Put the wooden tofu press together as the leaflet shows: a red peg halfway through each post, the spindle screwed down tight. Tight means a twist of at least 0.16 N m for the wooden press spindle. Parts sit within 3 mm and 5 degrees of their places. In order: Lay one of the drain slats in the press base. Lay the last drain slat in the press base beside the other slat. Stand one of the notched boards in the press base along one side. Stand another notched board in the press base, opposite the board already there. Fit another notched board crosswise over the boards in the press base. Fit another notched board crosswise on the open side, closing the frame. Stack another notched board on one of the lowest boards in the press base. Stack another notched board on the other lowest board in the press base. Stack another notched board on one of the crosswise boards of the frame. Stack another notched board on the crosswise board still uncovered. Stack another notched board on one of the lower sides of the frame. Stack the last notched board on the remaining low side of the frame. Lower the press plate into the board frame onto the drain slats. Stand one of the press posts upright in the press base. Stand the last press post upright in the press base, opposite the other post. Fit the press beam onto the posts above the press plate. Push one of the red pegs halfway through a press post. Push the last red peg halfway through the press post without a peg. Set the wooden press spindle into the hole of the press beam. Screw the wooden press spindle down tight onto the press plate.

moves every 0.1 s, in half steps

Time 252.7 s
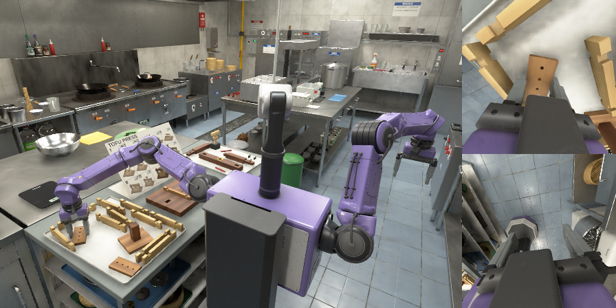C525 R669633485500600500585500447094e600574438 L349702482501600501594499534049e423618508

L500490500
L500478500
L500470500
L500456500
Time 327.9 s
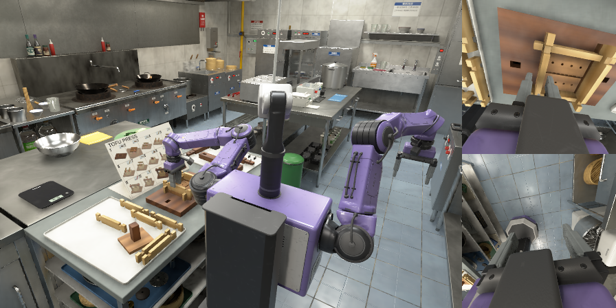C525 R669633485500600500585500447094e599573438 L435681550500600501553500585029e514609525

L449484456500498500497e467496516
L433492443e453500523
L422500434e440502529
L416504427500498500500e428504530
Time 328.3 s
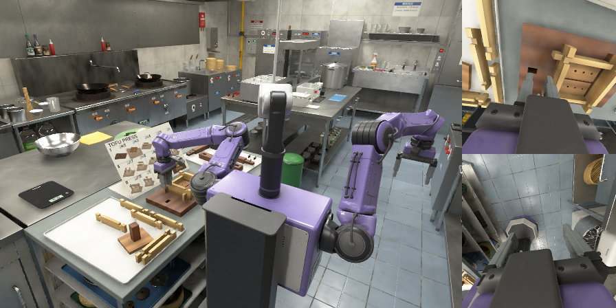C525 R669633485500600500585500447094e600573438 L424679541500600501552499585026e506608528

L415506424e422506530
L415506424499496502500e417506526
L414506426e413508521
L414510426e408510517
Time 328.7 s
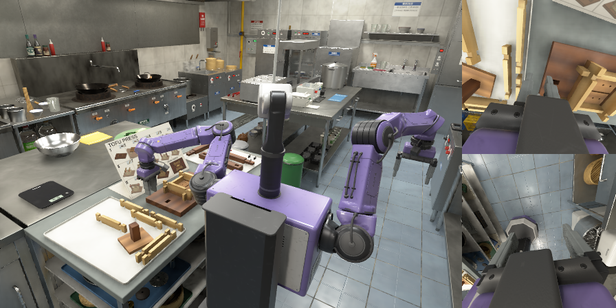C525 R669633485500600500585500447094e600573438 L409680527500600501551499586026e492609533

L414510426499498502500e403512513
L415510424e401512508
L413510424499496502500e397512502
L415512424e396514495
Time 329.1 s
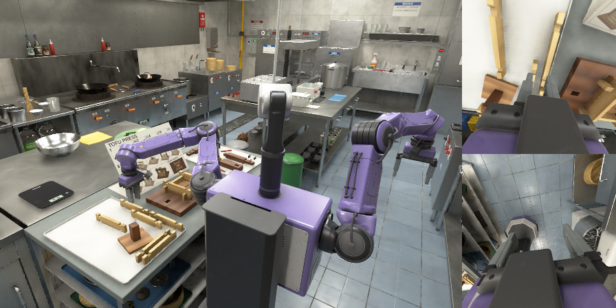C525 R669633485500600500585500447094e600573438 L394682514500600501550499587026e474611535

L416512427e399516487
L420514433500498500500e405518483
L430518444
L445522455499498502500
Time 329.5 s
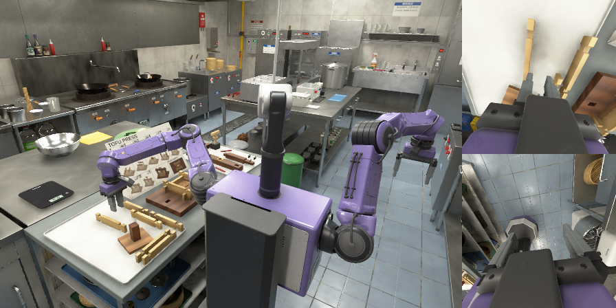C525 R669633485499600500585500447094e600573438 L381684503500600501549499587026e457613532

L462524471
L477522483
L488518493
L494514498
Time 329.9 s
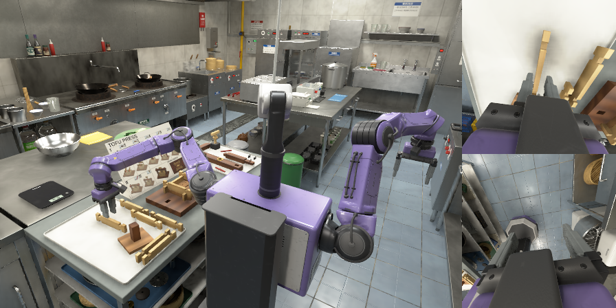C525 R669633485500600500585500447094e600573438 L375688498500600500548500588026e450615530

hold
hold
L500500500
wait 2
L500502500
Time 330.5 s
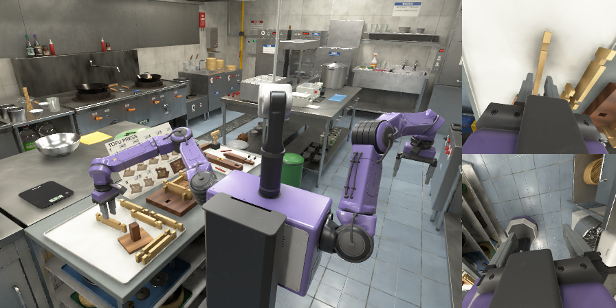C525 R669633485500600500585500447094e599573438 L374690498499600500548500588026e450616530

L500504500
L502508501
L502512501
L500518500501500498500
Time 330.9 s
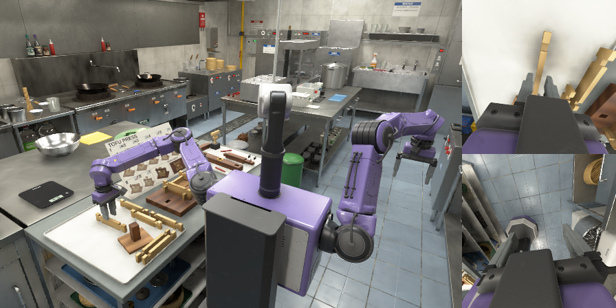C525 R669633485500600500585500447094e599573438 L375691498499600500548500588026e450616530

L500522500
L500526500
L501526498
L501524498
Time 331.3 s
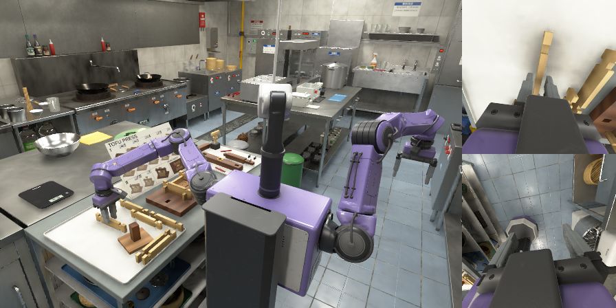C525 R669633485500600500585500447094e599573438 L375696498500600501548499588026e449617530

L500520500
L500514500
hold
L500504500e501508503
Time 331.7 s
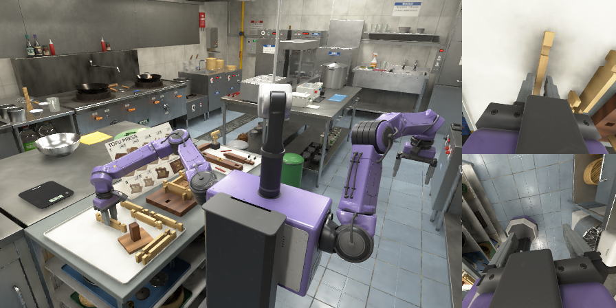C525 R669633485500600500585500447094e599573438 L375698498500600501548499588026e448618530

hold
hold
hold
L500500500500500500474
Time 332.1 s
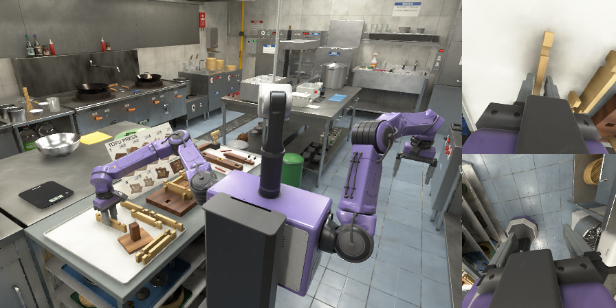C525 R669633485500600500585500447094e599573438 L374698498500600501548499588025e448619530

hold
hold
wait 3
L501494498
L501488498
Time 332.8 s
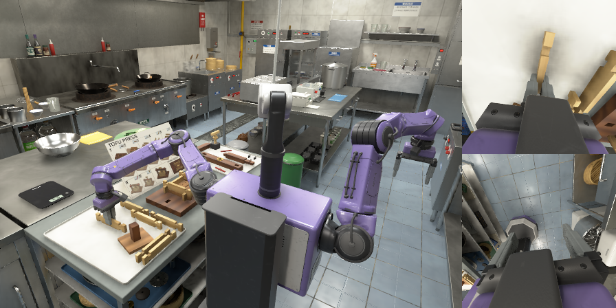C525 R669633485500600500585500447094e599573438 L374698498500600501548499588011e448619530

L500478500
L500468500
L500456500
L501448498
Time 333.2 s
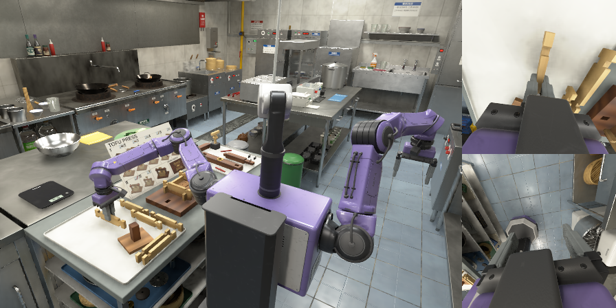C525 R669633485500600500585500447094e599573438 L374692498500600501548500588011e449617530

L504444502500502500500
L508444508500504500500e518486503
L516448520500512500500
L522456529500518500500
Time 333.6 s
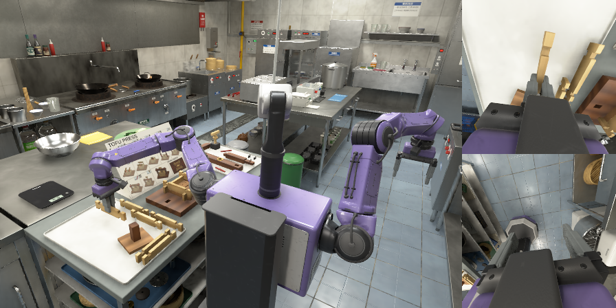C525 R669633485500600500585500447094e599573438 L376682500500600501552500586011e452614530

L534464543500528500500
L541468552500534500500
L547472559500540500500e562490513
L547474564501542498500e563492511
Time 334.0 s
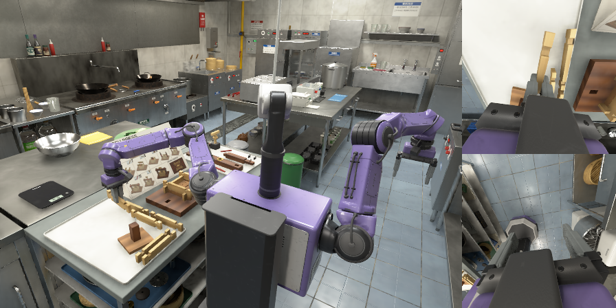C525 R669633485500600500585500447094e599573438 L383677509499600501568500573011e462611533

L549476564499542497500e563494510
L550476567499542497500e562490507
L550478565500542500500e563492505
L552482566500542500500e564492503
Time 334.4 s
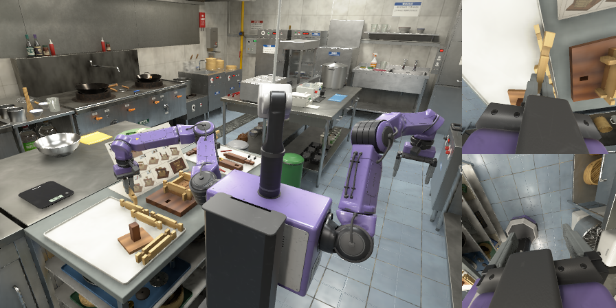C525 R669633485500600500585500447094e599573438 L392673521500600500585500553011e473610534

L554488567500542500500e563496501
L555492569501544498500e560498497
L555496569501544498500e558500497
L555498569501544498500e554502495
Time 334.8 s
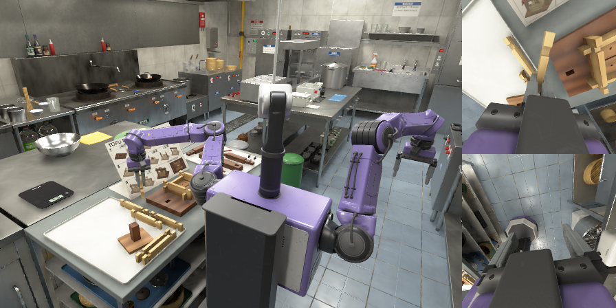C525 R669633485500600500585500447094e599573438 L402672533500600500596500528011e484610534

L553498568500542500500
L552500568500542500500
L552502568500542500500e544504493
L553502568500544500500e543506492
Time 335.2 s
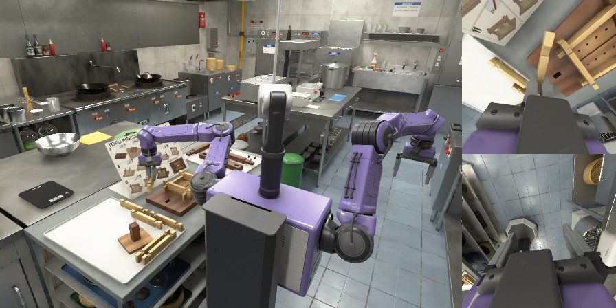C525 R669633485500600500585500447094e599574438 L411672545500600500600500503011e493610533

L554502571500544500500e540506493
L554498571501544498500e536504492
L553498568501542498500e532504492
L552500566503542499500e529504493
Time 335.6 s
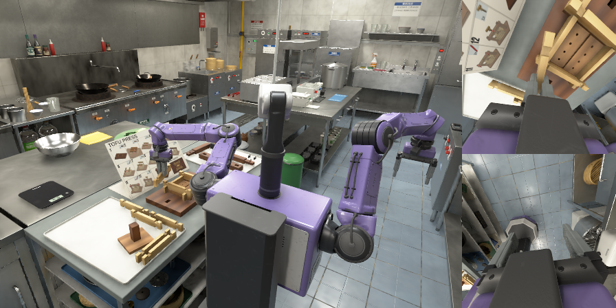C525 R669633485500600500585500447094e599574438 L421672558500600500597500476011e500611532

L553502564502542501500e527504492
L549504562500540500500e524506495
L544508554500536500500e517510496
L536514544500528500500
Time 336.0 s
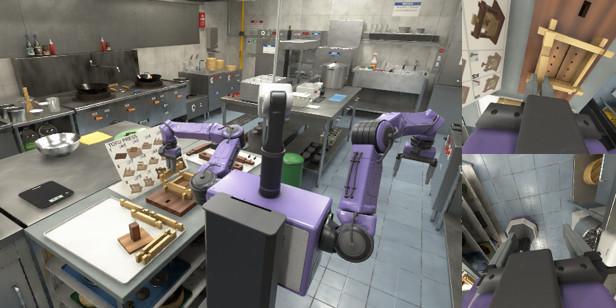C525 R670633485500600500585500447094e599573438 L429673568500600500589500454011e504612531

L526518531500520500500
L516518520500514500500
L509518510
L502514505
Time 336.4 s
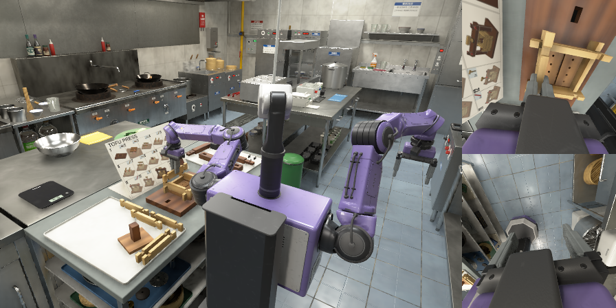C525 R669633485500600500585500447094e600574438 L432676572500600499585500447011e505614531

L499508502
hold
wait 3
L500500500
L500504500
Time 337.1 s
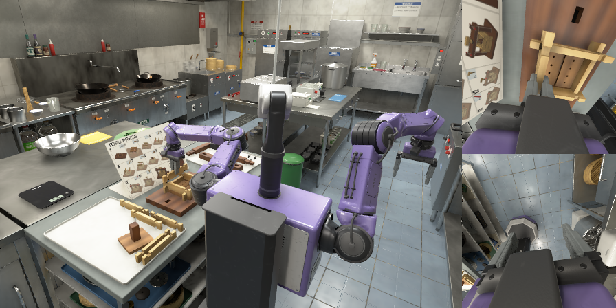C525 R669633485500600500585500447094e600574438 L432677572500600500585500447011e505615531

L500506500503500499500
L497508501
L497510501
L497512501
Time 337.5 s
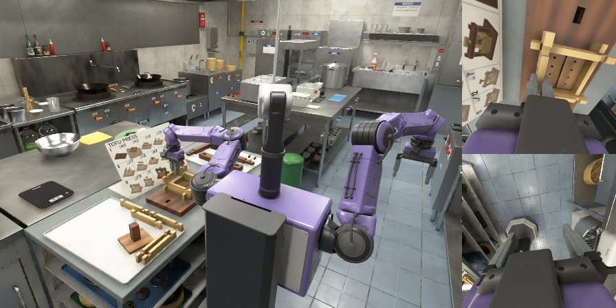C525 R669633485500600500585500447094e600574438 L432679572501600501585500447011e505615531

L500514500
L500514500
L500514500
L500512500e503514503
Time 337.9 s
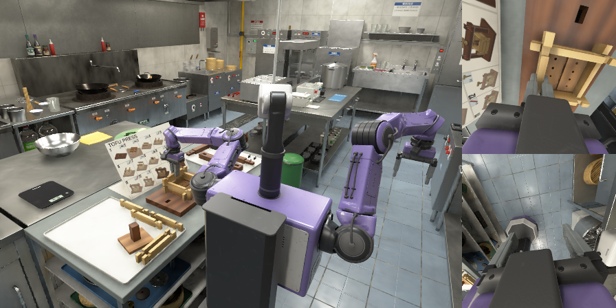C525 R669633485500600500585500447094e600574438 L432681572500600501585500447011e505616532

L498512499
L498508499
L498506499500498500500
hold
hold
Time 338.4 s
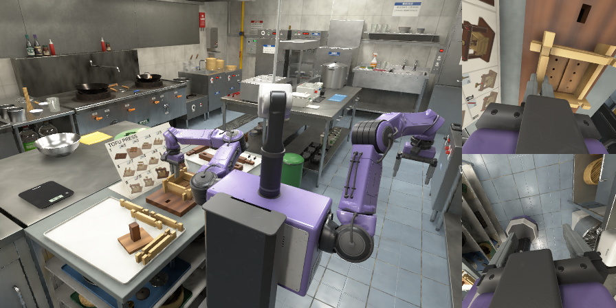C525 R669633485500600500585500447094e599573438 L432683572500600501585500447011e505618532

hold
L502502501
hold
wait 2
L503502499501500498514
